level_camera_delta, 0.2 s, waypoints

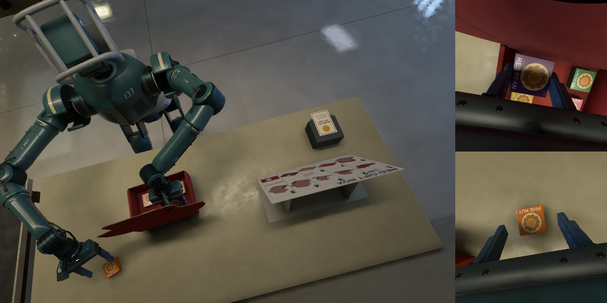R -568 884 -98, 30 85 -43, -82 0 -57, 82. L -281 847 122, 10 95 -29, -95 0 -30, 55. Base. Camera 962, -9 93 37, 100 10 0

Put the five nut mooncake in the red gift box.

R500502500500500500500 L500501500500500500496
